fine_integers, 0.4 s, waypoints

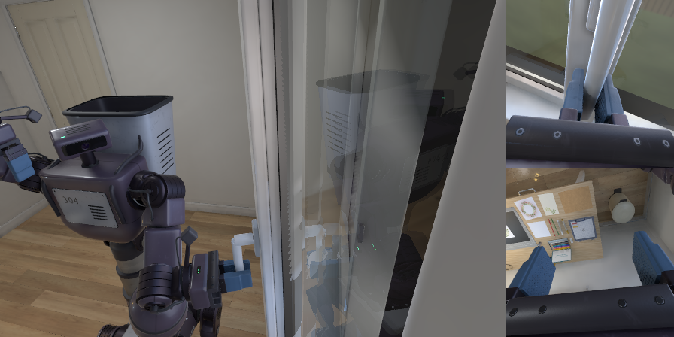R 314 48 1517, 0 0 -100, 0 100 0, 94. L 332 582 1331, -35 94 1, 94 35 1, 17. Camera 709 730 1781, -84 -25 -47, -25 97 -7
31432,4785,151670,-4,-31408,-4,9400,33189,58226,133116,-9321,-13482,-9576,1662

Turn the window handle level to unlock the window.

31441,4808,151682,-1,-31408,-4,9400,37470,59481,134626,-6235,-16096,-13060,0
